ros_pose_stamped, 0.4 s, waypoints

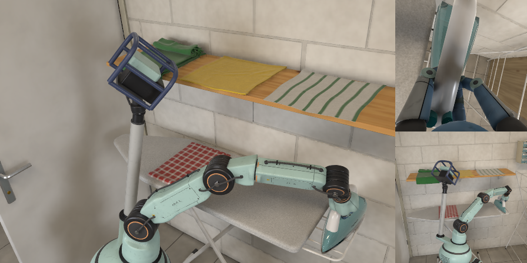R 684 -147 949, 42 29 -86, 53 -85 -3, 23, tips 0 -10 136, -21 -3 132, 18 -21 129. Camera 116 -1027 1866, 7 86 -50, 99 -12 -7
pose: {position: {x: 0.6837, y: -0.1474, z: 0.9487}, orientation: {x: -0.928, y: -0.262, z: -0.251, w: 0.086}}
gripper: {position: 0.0233}
thumb: {thumb_x: 0.0000, thumb_y: -0.0096, thumb_z: 0.1364}
index: {index_x: -0.0214, index_y: -0.0034, index_z: 0.1322}
middle: {middle_x: 0.0180, middle_y: -0.0210, middle_z: 0.1285}

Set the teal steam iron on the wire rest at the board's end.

pose: {position: {x: 0.6837, y: -0.1474, z: 0.9450}, orientation: {x: -0.928, y: -0.262, z: -0.247, w: 0.094}}
gripper: {position: 0.0616}
thumb: {thumb_x: 0.0000, thumb_y: -0.0734, thumb_z: 0.1498}
index: {index_x: 0.0238, index_y: 0.0195, index_z: 0.1452}
middle: {middle_x: -0.0425, middle_y: 0.0192, middle_z: 0.1432}
